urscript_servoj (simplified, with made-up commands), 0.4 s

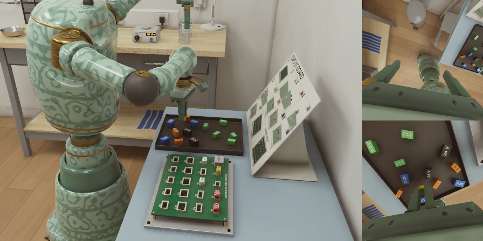R joints 91 42 -90 118 -132 108 62, 423 -158 70, 0 -1 -100, -35 -94 1, 11. L joints 135 46 -98 107 162 -124 105, 428 211 317, 0 0 -100, 0 -100 0, 110. Torso joints 298. Base. Camera 461 -1265 654, -3 88 -48, 100 4 0
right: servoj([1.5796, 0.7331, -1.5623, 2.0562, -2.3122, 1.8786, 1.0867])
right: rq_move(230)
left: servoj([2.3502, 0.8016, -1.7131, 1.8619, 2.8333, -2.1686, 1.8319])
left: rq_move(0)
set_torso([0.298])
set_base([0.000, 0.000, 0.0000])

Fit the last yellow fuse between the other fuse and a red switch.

right: servoj([1.6363, 0.9375, -1.5049, 1.9947, -2.2545, 1.9395, 1.1015])
right: rq_move(255)
left: servoj([2.3501, 0.8028, -1.7129, 1.8623, 2.8332, -2.1688, 1.8314])
set_base([0.000, 0.000, 0.0001])
